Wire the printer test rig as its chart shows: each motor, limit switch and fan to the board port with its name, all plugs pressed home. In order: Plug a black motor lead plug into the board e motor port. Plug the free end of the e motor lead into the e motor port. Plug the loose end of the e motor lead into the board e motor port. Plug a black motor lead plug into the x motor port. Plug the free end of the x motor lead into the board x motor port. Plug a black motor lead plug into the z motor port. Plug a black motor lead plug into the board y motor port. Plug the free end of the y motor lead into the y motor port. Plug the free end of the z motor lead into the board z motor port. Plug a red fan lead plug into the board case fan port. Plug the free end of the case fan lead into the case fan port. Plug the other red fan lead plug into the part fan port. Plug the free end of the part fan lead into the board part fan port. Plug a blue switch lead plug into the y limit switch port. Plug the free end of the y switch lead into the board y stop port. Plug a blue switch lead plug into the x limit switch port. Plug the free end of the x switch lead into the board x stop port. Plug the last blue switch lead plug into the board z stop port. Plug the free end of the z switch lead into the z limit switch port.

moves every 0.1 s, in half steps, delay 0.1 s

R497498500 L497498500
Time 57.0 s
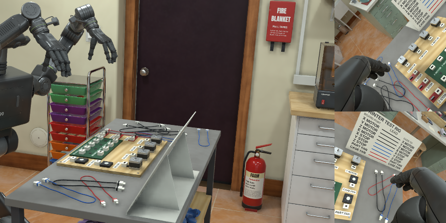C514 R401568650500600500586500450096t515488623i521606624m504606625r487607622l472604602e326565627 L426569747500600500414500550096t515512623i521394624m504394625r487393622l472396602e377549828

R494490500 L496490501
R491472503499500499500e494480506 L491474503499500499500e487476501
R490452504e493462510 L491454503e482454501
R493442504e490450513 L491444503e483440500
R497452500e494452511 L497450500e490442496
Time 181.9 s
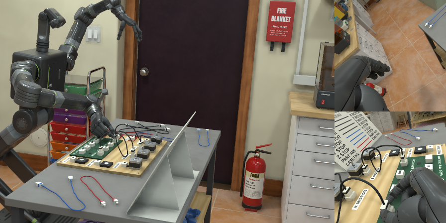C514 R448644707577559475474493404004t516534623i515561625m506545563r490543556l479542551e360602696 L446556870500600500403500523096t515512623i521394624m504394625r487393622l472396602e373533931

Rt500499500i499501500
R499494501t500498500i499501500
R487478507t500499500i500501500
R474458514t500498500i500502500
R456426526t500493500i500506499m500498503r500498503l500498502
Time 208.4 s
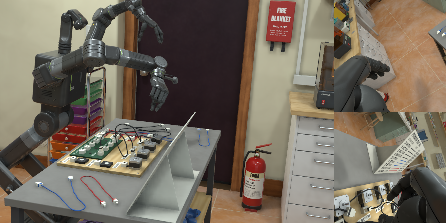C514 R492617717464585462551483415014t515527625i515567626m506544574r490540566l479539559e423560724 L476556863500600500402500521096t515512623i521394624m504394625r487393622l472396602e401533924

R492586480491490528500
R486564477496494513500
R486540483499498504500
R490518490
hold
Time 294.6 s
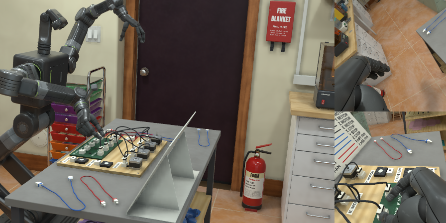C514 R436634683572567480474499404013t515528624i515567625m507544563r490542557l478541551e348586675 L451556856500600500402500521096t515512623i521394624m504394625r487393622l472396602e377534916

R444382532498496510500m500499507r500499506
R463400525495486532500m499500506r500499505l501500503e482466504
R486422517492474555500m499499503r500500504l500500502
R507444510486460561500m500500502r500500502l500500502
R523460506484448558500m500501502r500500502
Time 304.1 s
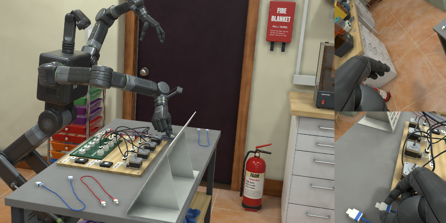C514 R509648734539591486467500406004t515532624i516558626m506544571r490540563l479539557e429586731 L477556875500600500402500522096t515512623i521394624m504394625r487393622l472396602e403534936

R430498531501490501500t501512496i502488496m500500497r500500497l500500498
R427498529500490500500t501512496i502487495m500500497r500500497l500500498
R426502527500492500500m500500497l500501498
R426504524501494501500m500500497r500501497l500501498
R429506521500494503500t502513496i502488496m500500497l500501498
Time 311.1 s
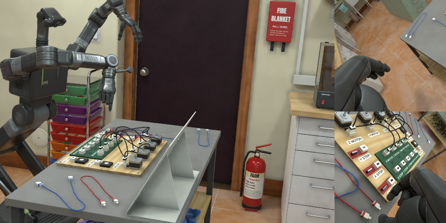C514 R437627761499600500508500400015t515526624i515568626m506544574r490540566l478539559e366570747 L446556864500600500412500547096t515512623i521394624m504394625r487393622l472396602e390534942

hold
hold
hold
R497516500t500502500i500498500
R499538499t500504499i500495499m500500499r500500499
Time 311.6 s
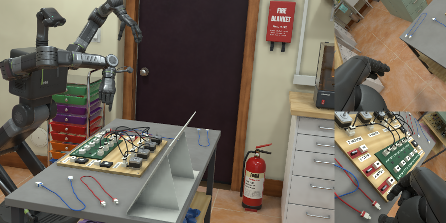C514 R437627760499600500508500400015t515526624i515568626m506544574r490540566l478539559e366570747 L446556863500600500412500547096t515512623i521394624m504394625r487393622l472396602e391534942

R499562496t500502500i500498500m500499500r499500500
R500572494t500502500i500496499r499500500
R499558496t501506499i501494498m500500498r500500498l501500499
R497536497t501500500i500499500m500501500r501500500l501500500
R496516499500500497500t500499501i500503501
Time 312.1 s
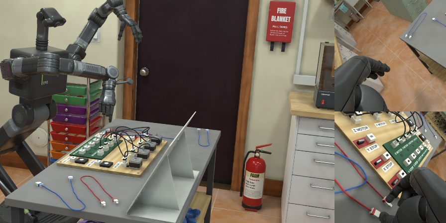C514 R438642760499600500508500400006t515531624i516561624m506543573r490540565l479539559e368578746 L446556863500600500412500547096t515512623i521394624m504394625r487393622l472396602e391534942

Rr500500501l500500501
Rm500500501
hold
hold
hold
hold
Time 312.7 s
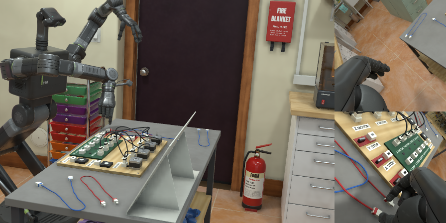C514 R437644760500600500508500400011t515528625i516565626m506544574r490540566l479539559e368579746 L446556863500600500412500547096t515512623i521394624m504394625r487393622l472396602e391534942

R496496499
hold
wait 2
R497512500
R497526503
R497538503500502500500
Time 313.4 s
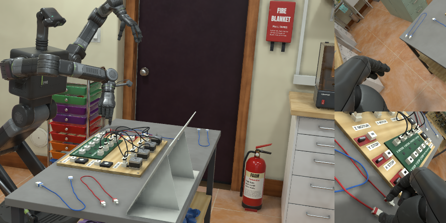C514 R437645760500600500508500400011t515528625i516565626m506544574r490540566l479539559e368579746 L446556863500600500412500547096t515512623i521394624m504394625r487393622l472396602e391534942

R497538503
R497532500
R497522500t500505500i500497500
R497508500500500500500t500507500i500495500
Ri500495500
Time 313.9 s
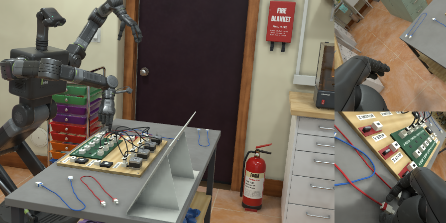C514 R437653760500600500508500400010t515529625i516564626m506544574r490540566l479539559e370584746 L446556863500600500412500547096t515512623i521394624m504394625r487393622l472396602e390534942

Rt500508499i500494500
Rt500508499i500494500
Rt500508499i501494500
Rt500504499i500497499
R497504497t501507497i501494497m500500498r500500498l500500498
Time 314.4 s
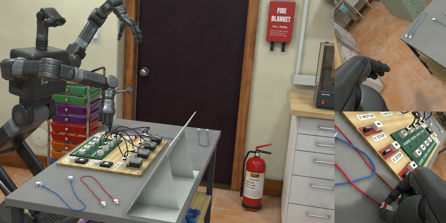C514 R437653760500600500508500400001t515535626i516558626m506544574r490540566l479539559e370584746 L446556863500600500412500547096t515512623i521394624m504394625r487393622l472396602e390534942

R497502497m500500497r500500497
R499492501500496500500t500510497i501492498l501500497
R501480504500488500500t501509498m500500497r500500497
R504472510500460500500m500500497r500500497l501501498
R507474516500434500500
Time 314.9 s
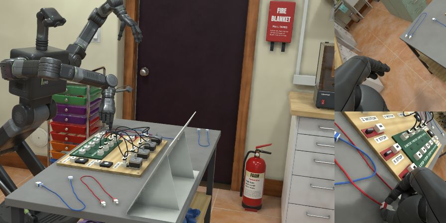C514 R438651761500600500514500401000t515536625i516558626m506544571r490540562l479539556e369583746 L446556863500600500412500547096t515512623i521394624m504394625r487393622l472396602e391534942

R505484520500420500500m500500497r500501498l500501498
R507490521500418500500
R510494521500416500500
R511496523501416499500m500500498r500501499l500500499
R511500523501418499500
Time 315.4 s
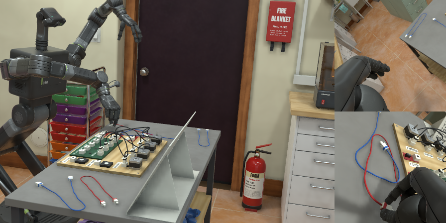C514 R440648766499600499575500434001t515536625i516558626m506544568r490541560l479540554e361579738 L446556863500600500412500547096t515512623i521394624m504394625r487393622l472396602e391534942

R508504523501418499500
R508512523501424499500
R508518520501436499500
R507522513501460499500
R503518506500484500500
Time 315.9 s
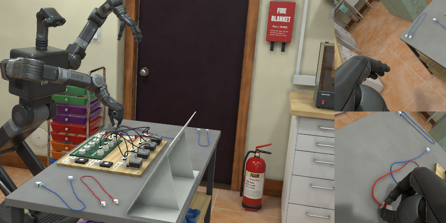C514 R443651772500600499600500492001t515536625i516558626m506544566r490542559l479540554e354583732 L446556863500600500412500547096t515512623i521394624m504394625r487393622l472396602e391534942

R497512506484498501500e517490514
R497504508467500501500
R497504511450500503500
R498506513442502503500
R500508511439502503500
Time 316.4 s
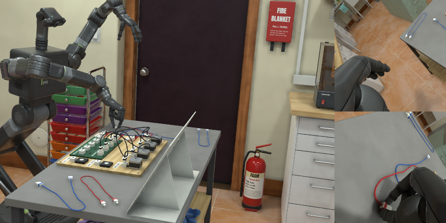C514 R443653773499598480600500495001t515535625i516558626m507544566r490542559l479540554e360580737 L446556863500600500412500547096t515512623i521394624m504394625r487393622l472396602e391533942

R498510510436502503500e561498569
R497510508436500503500e560514570
R497510508441500505500e555518572
R497510506450502503500e546512567
R497508503463502502500
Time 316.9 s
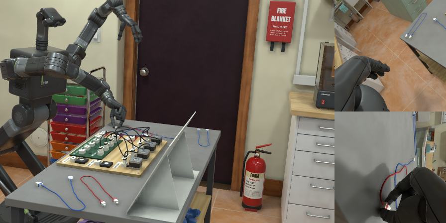C514 R444653774496571430600500495001t514535625i516558626m507544566r490542559l479540554e374579754 L446556864500600500412500547096t515512623i521394624m504394625r487393622l472396602e391534942

R497504500480500500500
R497502500492500500500
hold
hold
hold
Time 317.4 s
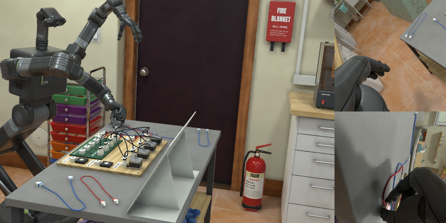C514 R444654774496561421600500495001t514535625i516558626m507544566r490542559l479540554e379580761 L446556863500600500412500547096t515512623i521394624m504394625r487393622l472396602e390533941

R503488500504504493500t503513496i502488496
R510472499507508485500t503520493i503482493r500500499
R523448495510512470500t504522492i504480491m500500498r499501498l500501498
R531434492515516461500
R537424486518518455500m500501497r500501498
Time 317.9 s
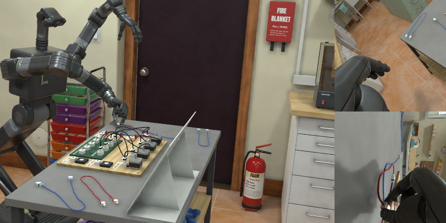C514 R447647774500566425599487489000t515536625i519557626m507544565r490542558l478541553e378579761 L446556863500600500412500547096t515512623i521394624m504394625r487393622l472396602e390533941

R540422481518520455500i499480491r500501498
R540422472518520455500
R536424465516518456500t508520492l500500499
R528426454516516459500t510519493i496480491
R518426444515516461500
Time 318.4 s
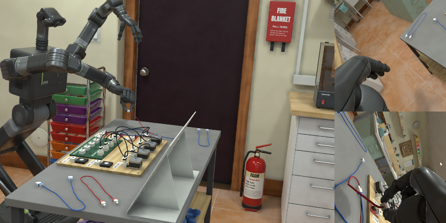C514 R457630769514573433586457471000t511539624i525555626m507545563r490543556l478541551e375575757 L446556863500600500412500547096t515512623i521394624m504394625r487393622l472396602e390533942

R505430434515516463500t512519493
R498432429513514465500i502480492
R490434426512512469500t504521492i503481492
R486440428510510473500
R487454440507508479500t497520492
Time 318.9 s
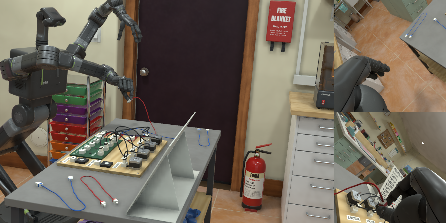C514 R459612751530574440562437453000t522537625i516557626m507545563r490543556l478541551e367571748 L446556863500600500412500547096t515512623i521394624m504394625r487393622l472396602e390533942

R488468459504506487500
R493484482503504494500
R496492493500502497500
Rt498519493i504480492
hold
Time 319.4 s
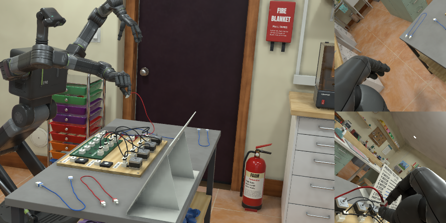C514 R458606744534573441555434449000t520537625i516558626m507545563r490543556l478541551e362569743 L446556863500600500412500547096t515512623i521394624m504394625r487393622l472396602e391534942

hold
hold
Ri501479491
hold
Rt505519493i498478490
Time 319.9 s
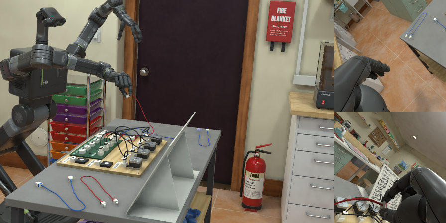C514 R458606744534573441555434449000t513538624i526555626m507545563r490543556l478541551e362569743 L446556863500600500412500547096t515512623i521394624m504394625r487393622l472396602e391534942

Rt509518493i491480490
Rt507516494i492485493
hold
hold
Rt506521493i504480492
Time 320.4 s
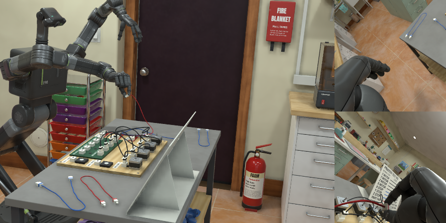C514 R458606744534573441555434449000t509537624i516557626m507545563r490543556l478541551e362569743 L446556863500600500412500547096t515512623i521394624m504394625r487393622l472396602e391534942

hold
Rt505520493
R485488493503500497500
R471474481506502494500t505520493
R447462457512508486500
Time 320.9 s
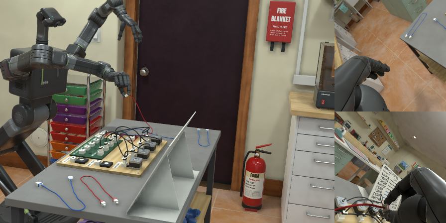C514 R457605743535574442554434448000t507537624i517556626m507545563r490543556l478541551e361569743 L446556863500600500412500547096t515512623i521394624m504394625r487393622l472396602e391534942

R425462431519514476500
R417474408526516469500
R418490395530518465500
R421502390532518467500t507519493i502482492
R425504388530518471500
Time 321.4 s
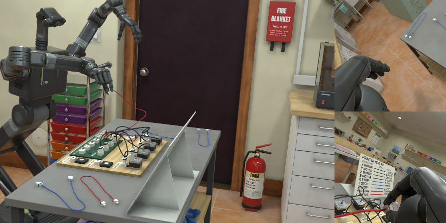C514 R439600724546575452531436430000t505538623i517555625m507545563r490543556l478541551e342570729 L446556863500600500412500547096t515512623i521394624m504394625r487393622l472396602e391534942

R424502387527516474500
R423504388529516475500
R424508390529516475500
R425512388532516475500
R430520393536516474500
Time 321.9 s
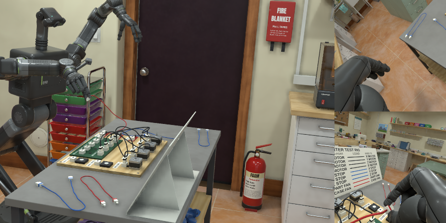C514 R421601696557574464506452413000t502539622i517554625m507545563r490543556l478541551e317579718 L446556863500600500412500547096t515512623i521394624m504394625r487393622l472396602e391534942

R434530400543518472500
R450552414547520471500
R473572432549520472500
R504594446540516481500e511518497
R530606459523510489500
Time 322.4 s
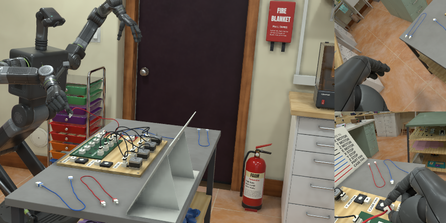C514 R409614674570569481484490402000t501539622i517554625m507545563r490543556l478541551e301587717 L445556863500600500412500547096t515512623i521394624m504394625r487393622l472396602e391534942

R547608471510506496500
R548598478
R541572485
R527548491
R514520497
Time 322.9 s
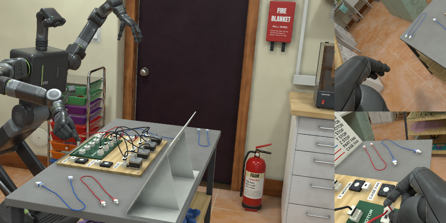C514 R419638667572568484480498402000t501540622i517553625m507545563r490543556l478541551e313593717 L446556863500600500412500547096t515512623i521394624m504394625r487393622l472396602e391534942

hold
Rt515518495
hold
R500498503
hold
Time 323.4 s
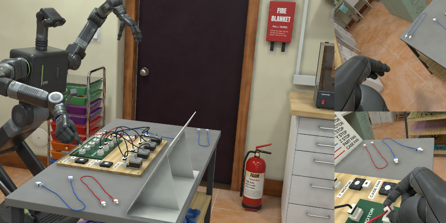C514 R420640666571568484480498402000t501539622i517553625m507545563r490543556l478541551e316595717 L446556863500600500412500547096t515512623i521394624m504394625r487393622l472396602e391534942

R500494503
R498480507
R500464520
R501444541
R506436564496498501500e490470501
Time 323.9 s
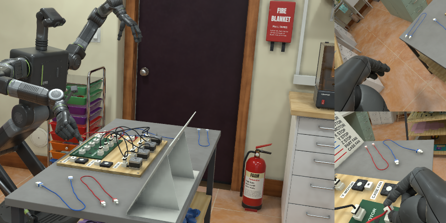C514 R421637668571568484480497402000t502539622i517553625m507545563r490543556l478541551e315594717 L446556863500600500412500547096t515512623i521394624m504394625r487393622l472396602e391534942

R509440581486492508500
R513452588474488514500
R516464588466484519500
R520470584461482523500
R520476578459480529500
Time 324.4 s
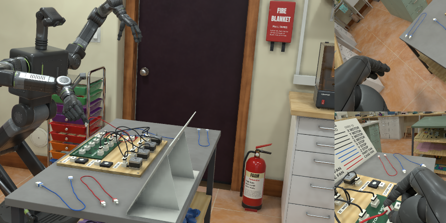C514 R423623689566571476490477403000t502539622i517553625m507545563r490543556l478541551e315588717 L446556863500600500412500547096t515512623i521394624m504394625r487393622l472396602e391533942

R519478574457478530500
R516482571457478533500
R516486568457478536500e539470512
R516490568458476540500
R516490565463476542500
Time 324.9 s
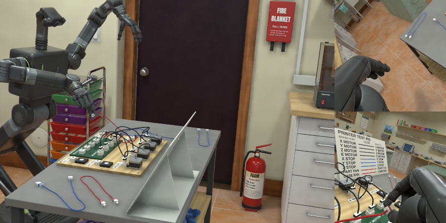C514 R427620706550577459520444419000t502539622i517553625m507545563r490543556l478541551e324583719 L446556863500600500412500547096t515512623i521394624m504394625r487393622l472396602e391533942

R515492564464478543500
R515496561464478546500
R516500562468478548500
R517502561471476550500
R517504564472476552500
